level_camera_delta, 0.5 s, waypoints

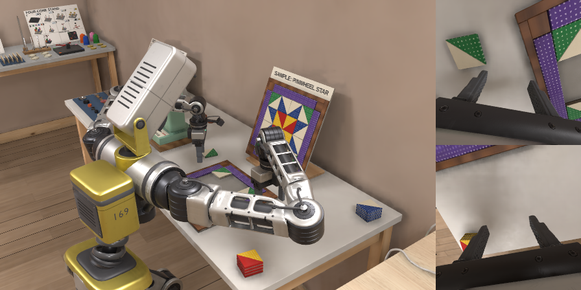R 124 756 1084, 0 100 0, 84 0 53, 74. L -103 834 1531, 0 100 -1, -6 -1 -100, 74. Base. Camera 1658, -2 46 89, 100 4 0

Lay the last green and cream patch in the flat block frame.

R500500500 L528510580501454500500 B500500500
